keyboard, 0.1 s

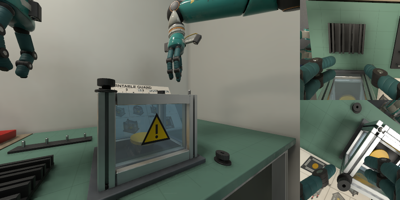R 100 -89 375, 0 100 0, -47 0 -88, 44, tips 0 -31 145, 12 30 146, -12 30 147. L -267 -65 191, 0 100 0, -42 0 91, 43, tips 0 31 145, 12 -30 146, -12 -30 146. Base. Head -17 0. Camera 172, 0 0 100, 100 0 0

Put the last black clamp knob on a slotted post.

R> d6 s5 q4
